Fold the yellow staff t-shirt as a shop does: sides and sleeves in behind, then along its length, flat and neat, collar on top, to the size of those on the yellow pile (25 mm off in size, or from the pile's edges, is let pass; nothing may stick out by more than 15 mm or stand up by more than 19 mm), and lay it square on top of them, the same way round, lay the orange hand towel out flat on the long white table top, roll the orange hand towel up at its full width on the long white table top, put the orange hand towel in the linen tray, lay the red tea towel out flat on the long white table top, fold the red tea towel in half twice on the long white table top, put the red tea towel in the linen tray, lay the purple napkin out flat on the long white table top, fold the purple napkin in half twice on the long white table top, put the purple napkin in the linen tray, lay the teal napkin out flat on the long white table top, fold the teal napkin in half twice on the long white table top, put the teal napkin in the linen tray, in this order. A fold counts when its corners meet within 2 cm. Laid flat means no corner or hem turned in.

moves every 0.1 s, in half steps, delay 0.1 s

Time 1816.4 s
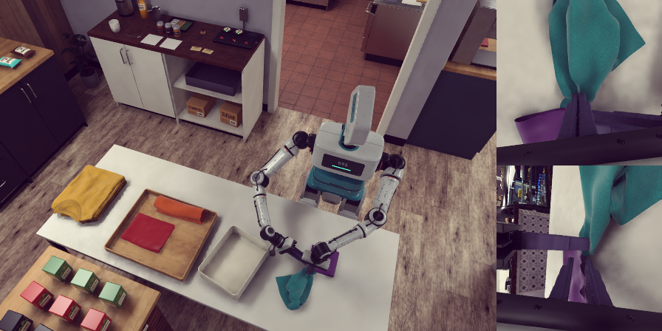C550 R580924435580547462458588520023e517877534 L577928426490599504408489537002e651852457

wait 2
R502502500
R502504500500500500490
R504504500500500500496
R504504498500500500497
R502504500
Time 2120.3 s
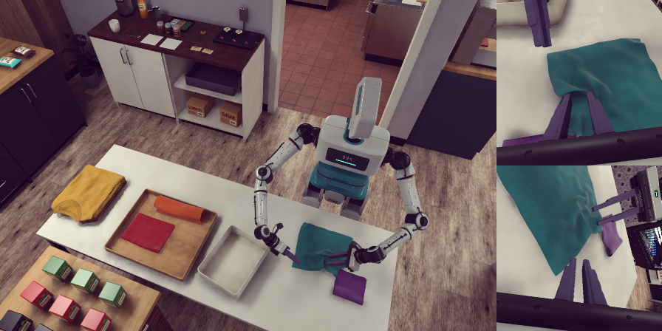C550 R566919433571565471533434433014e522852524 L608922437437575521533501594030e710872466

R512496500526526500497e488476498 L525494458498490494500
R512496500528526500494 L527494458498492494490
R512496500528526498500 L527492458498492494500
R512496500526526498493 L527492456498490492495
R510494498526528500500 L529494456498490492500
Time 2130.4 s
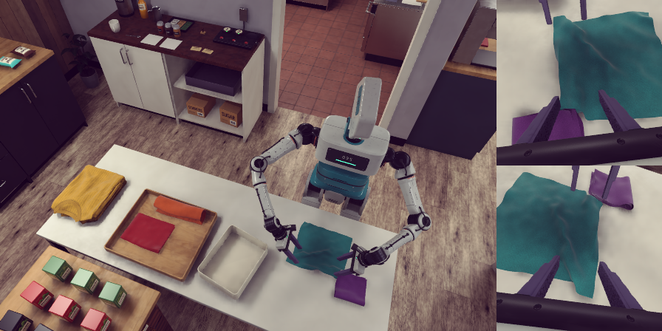C550 R567925446553582477467496406077e514838527 L615924430450585516534502594076e710869463

R500520504504504500500 L500518498
R500524500 L500524500
R500522500500500500504 L500522500500500500503
R498512502500498500500 L500514502
R498504506500496500507 L502508502502500498506
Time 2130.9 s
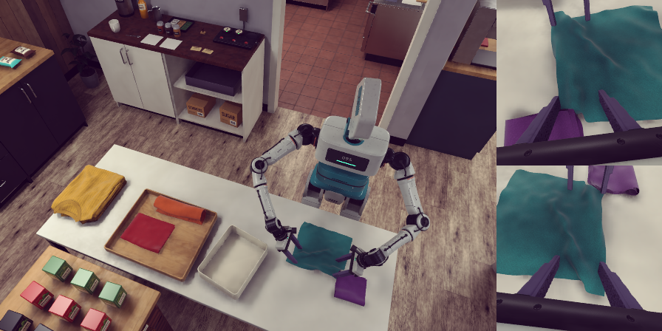C550 R568930448552583479463500407077e515841527 L615929430448584515534503594076e709870464

R496504506 L504508502502500498500
R496504506500498500510 L504508504500500498504
R494504506500498500500 L504506504
R496504506500498502504 L504506504502500498503
R496504506500496502500 L504506504
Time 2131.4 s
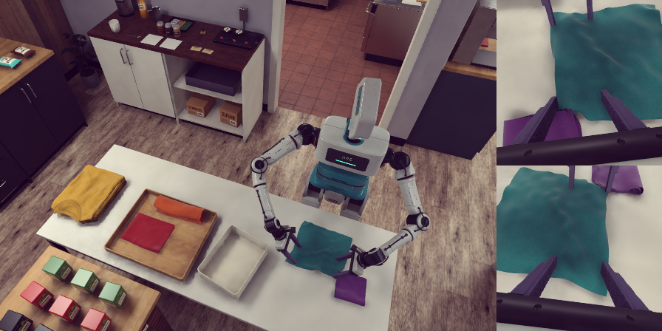C550 R567930449553582480465499406092e514841528 L615929431449584515534503594088e710870464

R496504506500496500504 L506506504502500498503
R494504506
R496504506500498500503 L504506502500500498503
R496504506500496502500 L506506504
R496504506500496502504 L506508504502500498503
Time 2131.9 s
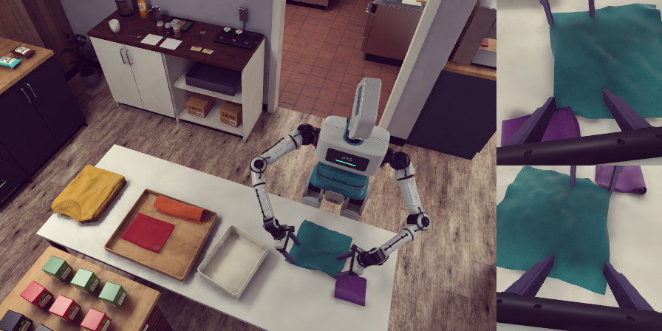C550 R566930451554582481468499405098e514841529 L616929432449584515534504594094e711870464

R496504506 L506508504
R496504506500498500500
hold
hold
hold
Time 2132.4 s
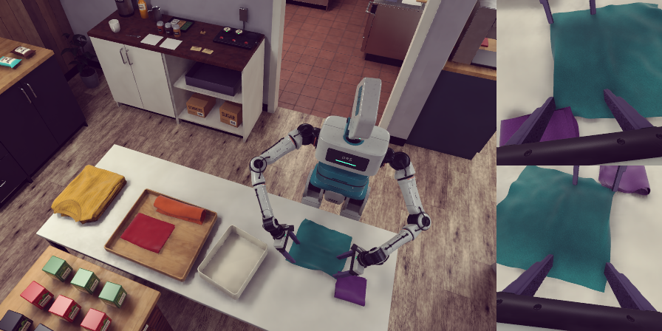C550 R565930452554582482470499405102e514841529 L616929432449584516534503594097e711871464

hold
R498490500 L506494500
R498478500 L506482500
R498468500e494476502 L502472500
R502470500500502500495 L500470500500500502500
R508482492504514502500 L504480492496506504500
R514496484508528504489 L506492486492512508503
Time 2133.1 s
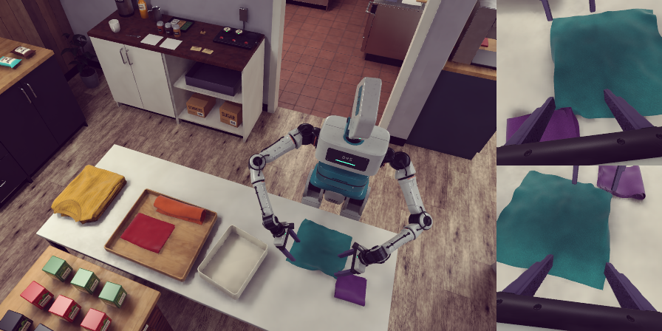C550 R565924452553583481467500405102e512836530 L617923432449584516534503594097e712868464

R516500480508534504500 L508494482490514510500
R516500482508534504495 L508496482490514510500
R514500484508536504500e512468478 L508494482492514510495
R514502484508536504494e516462474 L508494482492514510500
R514500484508534504500 L508494482490514510500
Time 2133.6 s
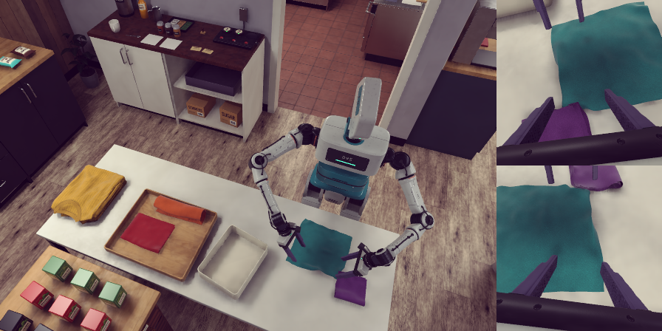C550 R569924447542586473439505421080e515828525 L619922427443581516546515588100e714868464

R514500484508534504495 L508494484490514510504
R514500484508536504500e525470470 L508494484490514510500
R514500484510536504494e526480472 L508496482490514508500
R514500486510536504500e526488474 L508496482490514508500
R512502486508536504494e524496476 L508496484492514510500
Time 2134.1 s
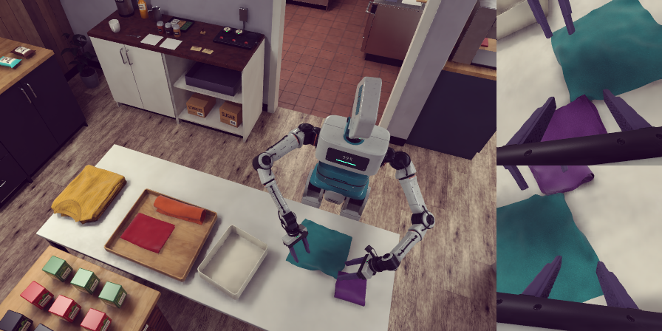C550 R573924442529590468416508446069e522822517 L622920422438577517556527579094e714868464

R514500486508536504500e524496478 L508492482492514510500
R514500486508536504495e526500476 L506492482490514510503
R514500486508536504500 L508496482490514510500
R514500486508536504494 L508494484490514510497
R514502488510534504500 L508496484492512508500
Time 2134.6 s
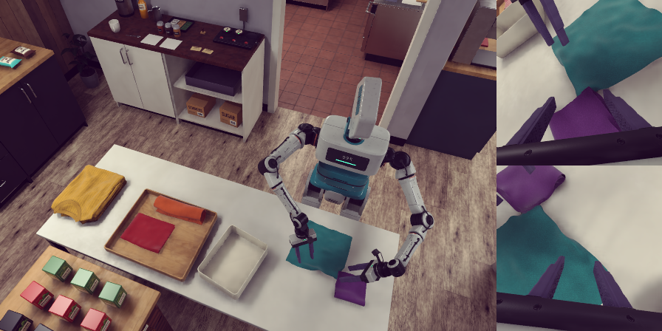C550 R577924438515594468403508478052e529821510 L624919417433572520562539568097e712867463

R514500488508534504495 L508494482492512508500
R514500488508536504500 L508494484490514510500
R516500488508536504494 L508494484490514510496
R516500488508534504500 L510494482490514510500
R514500488510534504495e550498475 L508496482490514510500
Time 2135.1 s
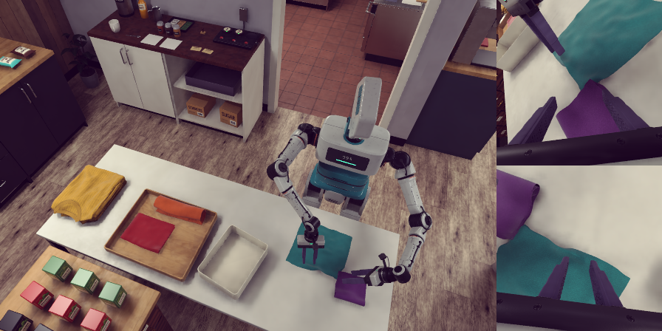C550 R581924435501596473401504512041e540821503 L626917412430567523566551555090e709866461

R512500488510536504500e552502475 L508496484492514508500
R512500488508532506500 L506494484492512508500
R510514494504520504500 L504494490494508506500
R504528498
R498534500
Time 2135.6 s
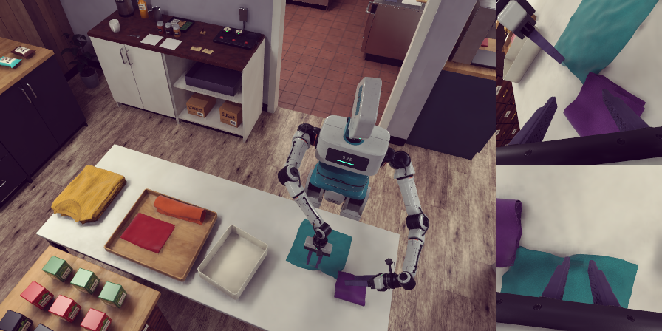C550 R584926432492598481407499537036e551824498 L628916409427564526568559544090e705865459

R500532500
R502518500
R500506500
hold
hold
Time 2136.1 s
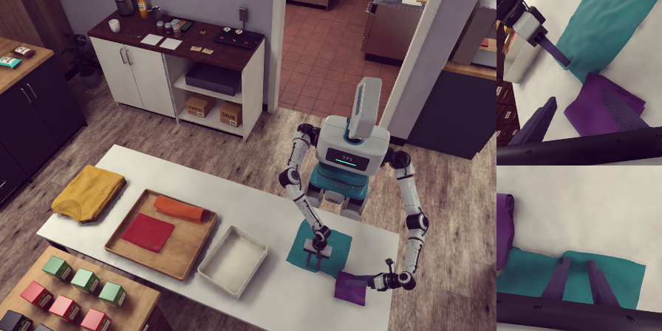C550 R584931432492598480407500537036e551827498 L628916409427564526568559544090e705865459

R502502500500500500492
R504502500500500500490
R506502498500500500490
R506502498
R506502498500500500490
R506502498500500500490
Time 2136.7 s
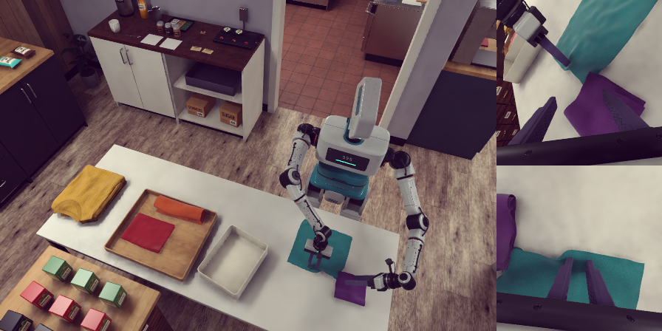C550 R585931432492598480407500537017e552827497 L628916409427564526568559544090e705865459

R504502498500500500494
R504504498500500500492
R506504498
R506502498500498500493
R506504498500498500493
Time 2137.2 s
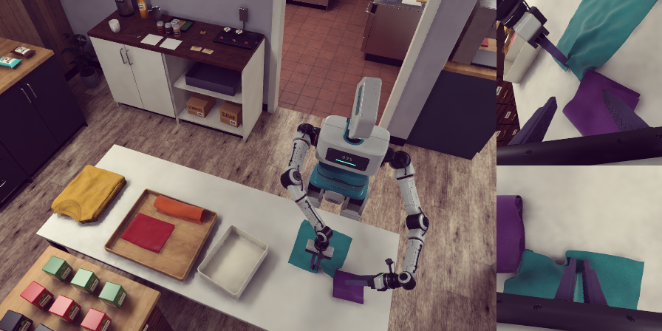C550 R586931431491598480407499537012e553827497 L628916409427564526568559544090e705865459

R506502498498500500494
R504494496486500504494
R502484494474500510494e488476504
R502474494468500513500e484478506
R502472494468500513500e488488504
